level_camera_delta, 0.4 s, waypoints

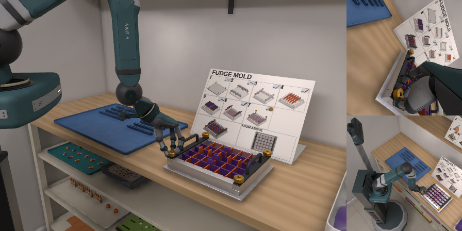R -4 393 793, 21 95 -25, 76 -1 65, 14, tips 16 28 125, 29 59 126, 3 56 125. Base. Camera 1309, 0 33 95, 100 0 0

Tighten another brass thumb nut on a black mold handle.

R500503500500500501488t505541480i491480491m502484491 B500500500
